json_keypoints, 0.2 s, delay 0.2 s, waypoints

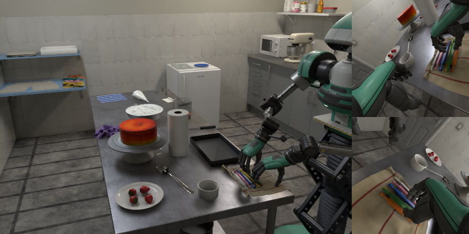R 506 -8 890, 1 0 -100, 99 16 1, 22, tips 16 28 124, 21 65 126, 5 65 125, -12 66 121, -27 68 109. L 551 170 945, 11 -10 -99, -73 67 -14, 60, tips 15 -10 124, 21 -84 125, 4 -85 125, -13 -85 121, -28 -87 109. Base. Camera 1228 1047 1594, -31 -89 -34, -94 33 -1
{"right": {"points": [503.9, -8.4, 1009.5, 484.8, -11.4, 889.2, 526.3, -4.8, 889.9], "thumb": [15.6, 27.9, 124.0], "index": [21.3, 64.9, 125.5], "middle": [4.6, 65.0, 125.2], "ring": [-12.4, 66.0, 121.2], "little": [-27.3, 67.7, 108.7]}, "left": {"points": [538.5, 181.6, 1063.5, 522.0, 196.7, 939.0, 580.6, 143.6, 950.4], "thumb": [15.1, -9.6, 124.3], "index": [21.1, -84.3, 125.4], "middle": [4.1, -84.8, 125.1], "ring": [-12.5, -84.7, 121.5], "little": [-27.8, -86.9, 109.3]}, "base": [0.0, 0.0, 0.000]}

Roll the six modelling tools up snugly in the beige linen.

{"right": {"points": [518.2, -28.2, 1011.6, 500.5, -30.3, 889.1, 560.0, -23.6, 895.2], "thumb": [15.4, 18.8, 124.0], "index": [21.3, 73.5, 125.5], "middle": [3.9, 74.6, 125.2], "ring": [-12.4, 75.1, 121.2], "little": [-27.3, 77.0, 108.7]}, "left": {"points": [537.3, 181.3, 1062.7, 521.8, 196.4, 938.1, 580.5, 143.5, 950.0], "thumb": [15.0, -10.5, 124.0], "index": [21.1, -83.9, 125.6], "middle": [4.1, -84.6, 125.0], "ring": [-12.5, -84.9, 121.5], "little": [-27.6, -86.0, 109.2]}, "base": [0.1, 0.0, 0.000]}
